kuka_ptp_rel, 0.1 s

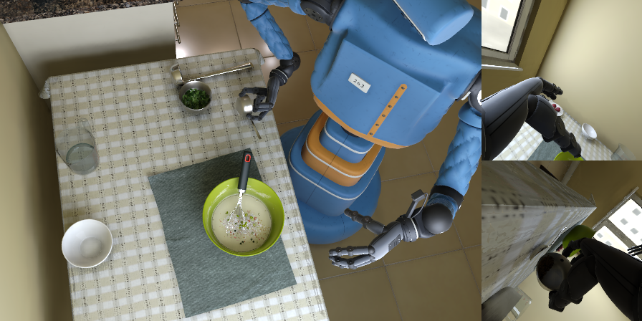R joints -14 59 -73 112 91 82 -151, 222 -348 73, 77 -64 -4, 61 76 -23, 39, tips 17 8 120, 27 81 115, 6 45 63, -14 43 56. L joints 39 14 -6 113 48 -70 58, 574 109 460, 20 -90 -38, -98 -16 -13, 96, tips 17 13 122, 29 -106 124, 6 -107 125, -18 -107 121. Torso joints 420. Camera 1016 -3 1658, -36 -14 -92, -54 84 8

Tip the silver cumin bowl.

R: PTP_REL {A1 -0.04, A2 0.04, A3 0.01, A4 0.03, A5 -0.04, A6 0.08, A7 -0.17}
R: GRIP(23.9)
